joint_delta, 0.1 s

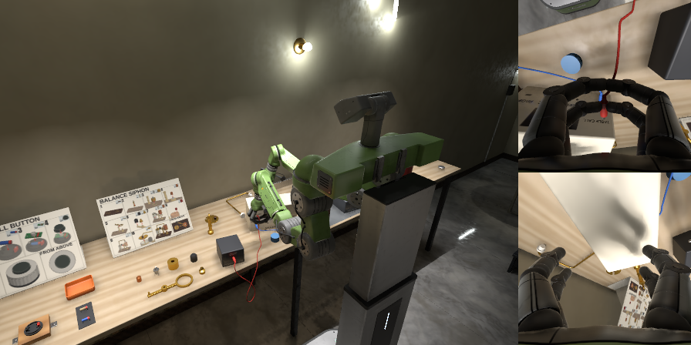R joints -18 31 43 37 151 117 22, 666 35 196, 21 25 -94, -75 66 1, 110, tips 18 -64 147, 18 62 147, -18 64 147, -18 -62 147. L joints -6 -17 77 54 57 -144 -40, 502 152 135, 6 -1 -100, 23 97 1, 0, tips 18 6 129, 18 -3 129, -18 -10 129, -18 10 129. Torso joints 741. Base. Camera -627 841 1085, 76 -46 -45, -52 -85 -1

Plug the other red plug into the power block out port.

R500494502506503496502494t500503500i500496500m500497500r500503500 L441549443451479523486501t500489491i500518487m500519488r500481488 B500500500
